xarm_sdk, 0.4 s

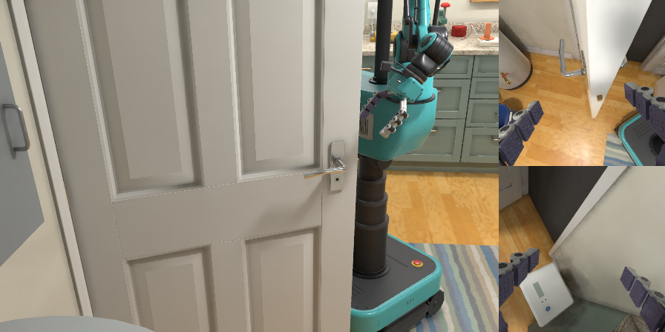R 309 -461 1134, 67 -19 -72, 6 -95 30, 116. L 450 378 1116, 60 -27 -75, -36 -93 5, 116. Camera 1477 1284 1641, -51 -75 -43, -81 58 -5
right.set_servo_cartesian([309.1, -461.4, 1133.9, 157.3, -38.6, 18.3])
right.set_gripper_position(850)
left.set_servo_cartesian([450.1, 377.5, 1116.0, 176.1, -40.9, -18.7])
left.set_gripper_position(848)

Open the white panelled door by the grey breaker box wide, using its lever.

right.set_servo_cartesian([309.4, -460.8, 1134.2, 157.3, -38.6, 18.4])
left.set_servo_cartesian([441.5, 349.6, 1119.9, 179.9, -42.1, -20.9])
